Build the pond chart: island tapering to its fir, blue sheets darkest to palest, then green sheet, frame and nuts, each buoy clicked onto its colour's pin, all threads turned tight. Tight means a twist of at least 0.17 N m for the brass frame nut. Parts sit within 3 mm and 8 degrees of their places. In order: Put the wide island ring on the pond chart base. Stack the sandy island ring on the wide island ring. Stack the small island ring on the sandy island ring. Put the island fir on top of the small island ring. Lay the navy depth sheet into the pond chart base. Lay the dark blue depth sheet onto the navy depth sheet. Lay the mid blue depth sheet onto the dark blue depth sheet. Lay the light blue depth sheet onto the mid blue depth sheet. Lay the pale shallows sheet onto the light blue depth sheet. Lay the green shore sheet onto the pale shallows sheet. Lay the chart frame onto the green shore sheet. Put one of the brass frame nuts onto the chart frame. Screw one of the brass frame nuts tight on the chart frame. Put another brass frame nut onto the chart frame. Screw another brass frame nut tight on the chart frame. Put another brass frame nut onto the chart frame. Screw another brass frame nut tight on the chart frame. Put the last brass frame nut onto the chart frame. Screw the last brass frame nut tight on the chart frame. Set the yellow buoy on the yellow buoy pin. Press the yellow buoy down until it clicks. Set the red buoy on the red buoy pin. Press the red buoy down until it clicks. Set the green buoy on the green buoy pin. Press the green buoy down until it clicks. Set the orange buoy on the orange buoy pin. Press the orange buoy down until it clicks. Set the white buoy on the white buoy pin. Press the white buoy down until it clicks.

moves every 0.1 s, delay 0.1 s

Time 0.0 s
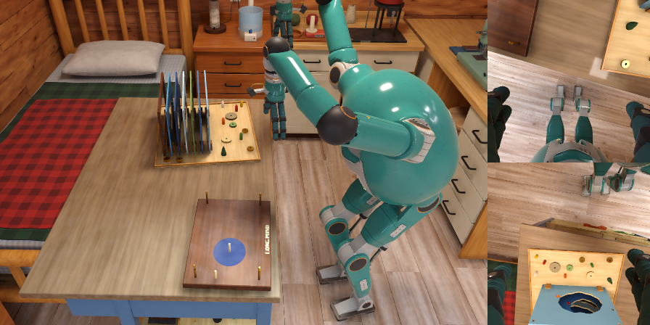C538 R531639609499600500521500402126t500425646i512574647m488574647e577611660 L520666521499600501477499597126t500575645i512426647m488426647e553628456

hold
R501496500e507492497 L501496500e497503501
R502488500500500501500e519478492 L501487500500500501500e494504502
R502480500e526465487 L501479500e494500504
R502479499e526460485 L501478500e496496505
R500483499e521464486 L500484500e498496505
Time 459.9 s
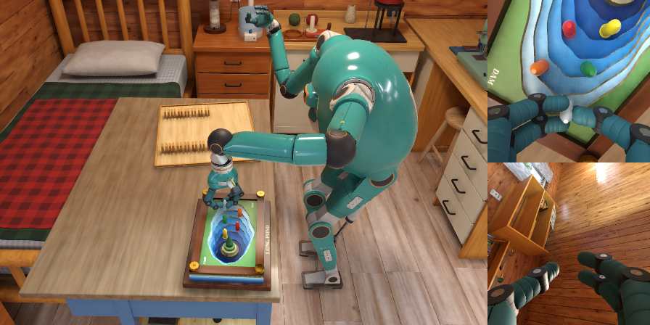C538 R508638688458445428587453485020t500480645i512518647m488518647e552725683 L483710472500600500412500453000t500511629i512492630m488494630e556644455

L500501500
hold
Lt500498499i500503499m500501500
Lt500499500i500501500
Lt500501500i500499500m500499500
L500502500t500502500i500498500m500497500
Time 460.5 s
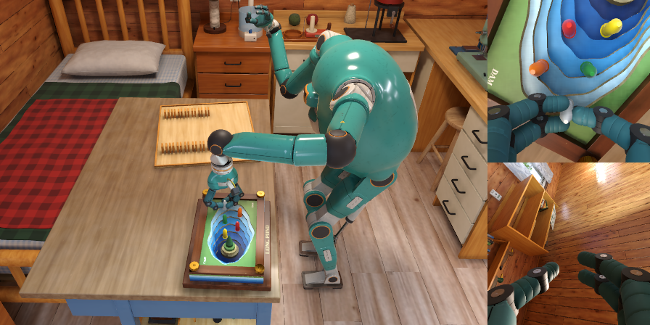C538 R508638688458445428587453485020t500480645i512518647m488518647e552725683 L483710472500600500412500453001t500511629i512492630m488494631e556644455

Lt500504500i500496500m500496500
Lt500505500i500494500m500494500
Lt500505500i500493500m500491500
Lt500502500i500496500m500494500
hold
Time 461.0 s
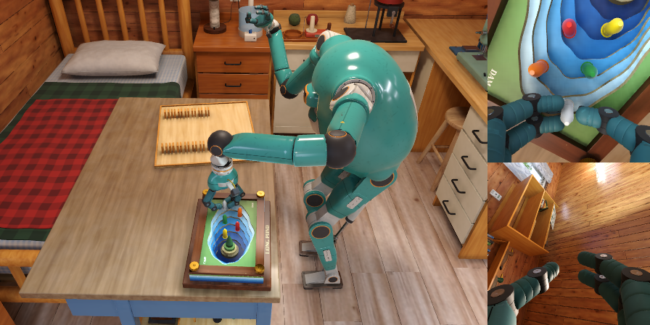C538 R508638688458445428587453485020t500480645i512518647m488518647e552725683 L483711472500600501412500453013t500516629i512486630m488488630e556645455

hold
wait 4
L500498500
L500492500
L500486501
L503484502
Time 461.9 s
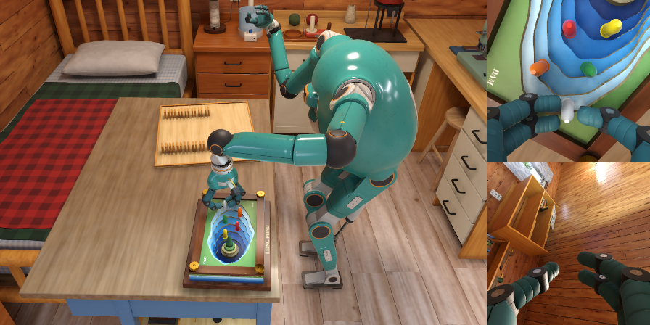C538 R508638688458445428587453485020t500480645i512518647m488518647e552725683 L483709472500600501412500453016t500517629i512485630m488484631e556644455

L506486502
L504491501
hold
hold
Lt500494500i500505500m500505500
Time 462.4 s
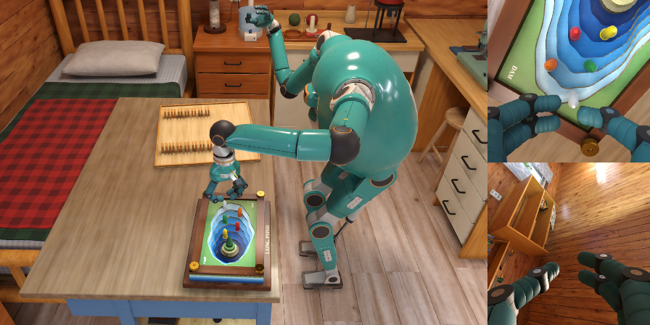C538 R508638688458445428587453485020t500480645i512518647m488518647e552725683 L485703473500600500412500453016t500517629i512485630m488484631e557642455

hold
Li500505500m500505500
Lt500497500i500505500m500505500
Lt500497500i500505500m500505500
Lt500497500i500505500m500505500
